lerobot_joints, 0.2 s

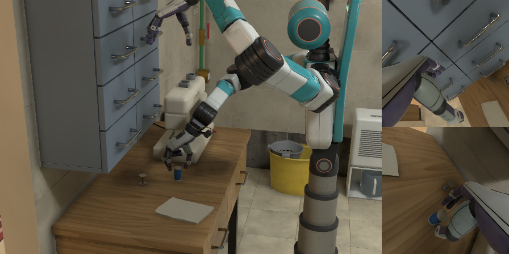R joints 77 22 -98 99 -142 61 -113, 522 61 56, 0 0 -100, 90 43 0, 45, tips 15 17 122, 24 77 123, 6 78 123, -9 31 79, -18 32 70. L joints 138 56 -88 94 95 -98 38, 483 278 570, 0 0 -100, -100 0 0, 93, tips 15 10 122, 21 -103 119, 4 -105 123, -13 -106 119, -28 -101 98. Torso joints 399. Camera 34 1845 905, 22 -91 -35, -97 -24 0
{"right_j1.pos": 76.6, "right_j2.pos": 22.2, "right_j3.pos": -97.6, "right_j4.pos": 99.5, "right_j5.pos": -142.2, "right_j6.pos": 60.5, "right_j7.pos": -113.5, "right_grip.pos": 48, "right_thumb_x.pos": 14.7, "right_thumb_y.pos": 17.4, "right_thumb_z.pos": 121.8, "right_index_x.pos": 23.5, "right_index_y.pos": 77.0, "right_index_z.pos": 122.8, "right_middle_x.pos": 6.4, "right_middle_y.pos": 77.7, "right_middle_z.pos": 122.6, "right_ring_x.pos": -8.5, "right_ring_y.pos": 31.3, "right_ring_z.pos": 78.6, "right_little_x.pos": -18.1, "right_little_y.pos": 32.5, "right_little_z.pos": 70.4, "left_j1.pos": 137.7, "left_j2.pos": 56.1, "left_j3.pos": -88.0, "left_j4.pos": 94.1, "left_j5.pos": 94.6, "left_j6.pos": -97.6, "left_j7.pos": 38.4, "left_grip.pos": 100, "left_thumb_x.pos": 15.0, "left_thumb_y.pos": 9.7, "left_thumb_z.pos": 122.0, "left_index_x.pos": 21.2, "left_index_y.pos": -103.4, "left_index_z.pos": 119.1, "left_middle_x.pos": 4.0, "left_middle_y.pos": -104.9, "left_middle_z.pos": 122.9, "left_ring_x.pos": -12.5, "left_ring_y.pos": -105.6, "left_ring_z.pos": 119.4, "left_little_x.pos": -28.4, "left_little_y.pos": -101.5, "left_little_z.pos": 98.4, "t1.pos": 399.3}

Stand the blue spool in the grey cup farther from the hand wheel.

{"right_j1.pos": 75.6, "right_j2.pos": 21.9, "right_j3.pos": -98.0, "right_j4.pos": 98.5, "right_j5.pos": -143.5, "right_j6.pos": 59.6, "right_j7.pos": -113.1, "right_grip.pos": 48, "right_thumb_x.pos": 14.5, "right_thumb_y.pos": 17.7, "right_thumb_z.pos": 121.9, "right_index_x.pos": 23.5, "right_index_y.pos": 77.2, "right_index_z.pos": 122.9, "right_middle_x.pos": 6.4, "right_middle_y.pos": 77.8, "right_middle_z.pos": 122.6, "right_ring_x.pos": -8.6, "right_ring_y.pos": 31.3, "right_ring_z.pos": 77.8, "right_little_x.pos": -17.6, "right_little_y.pos": 32.1, "right_little_z.pos": 70.6, "left_j1.pos": 137.7, "left_j2.pos": 56.1, "left_j3.pos": -88.0, "left_j4.pos": 94.1, "left_j5.pos": 94.6, "left_j6.pos": -97.6, "left_j7.pos": 38.4, "left_grip.pos": 100, "left_thumb_x.pos": 15.0, "left_thumb_y.pos": 9.7, "left_thumb_z.pos": 122.0, "left_index_x.pos": 21.2, "left_index_y.pos": -103.4, "left_index_z.pos": 119.1, "left_middle_x.pos": 4.0, "left_middle_y.pos": -104.9, "left_middle_z.pos": 122.9, "left_ring_x.pos": -12.5, "left_ring_y.pos": -105.6, "left_ring_z.pos": 119.4, "left_little_x.pos": -28.4, "left_little_y.pos": -101.5, "left_little_z.pos": 98.4, "t1.pos": 399.4}
